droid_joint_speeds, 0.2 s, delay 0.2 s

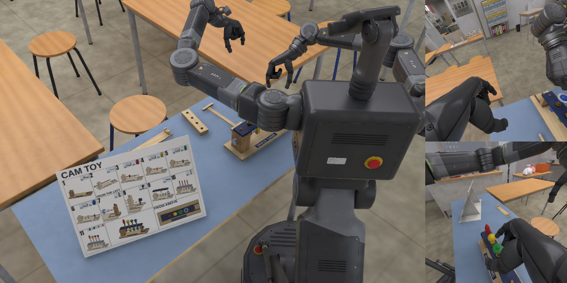R joints 95 2 -95 70 -37 64 158, 354 170 1003, -63 3 -78, 1 100 2, 34, tips 15 13 124, 15 80 126, 7 44 74, -10 40 66, -21 39 59. L joints 95 58 -78 69 119 -78 -23, 537 333 1053, -22 -26 -94, -76 64 0, 39, tips 15 -9 124, 15 -84 126, 6 -43 74, -10 -40 66, -21 -39 60. Torso joints 279. Base. Camera -810 343 1878, 70 5 -72, 6 -100 0

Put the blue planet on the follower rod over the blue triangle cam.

[0.00, 0.01, 0.00, 0.02, 0.00, -0.01, 0.01, 0.65, 0.000, 0.000, 0.000, 0.000, 0.000, 0.000, 0.000, 0.000, 0.000, 0.000, 0.000, 0.000, 0.000, 0.000, 0.000, 0.00, 0.01, 0.00, 0.02, 0.00, 0.00, 0.01, 0.59, 0.000, 0.000, 0.000, 0.000, 0.000, 0.000, 0.000, 0.000, 0.000, 0.000, 0.000, 0.000, 0.000, 0.000, 0.000, 0.000, 0.000, 0.000, 0.00]
